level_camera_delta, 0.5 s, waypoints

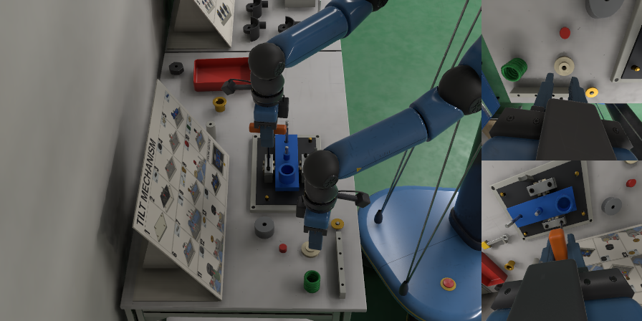R 18 1125 1101, 0 100 0, -14 0 -99, 21. L 118 1229 893, 0 100 0, 22 0 97, 30. Base. Camera 1286, -3 74 68, 100 4 0

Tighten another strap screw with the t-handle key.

R500501500500478500489 L500500500 B500500500
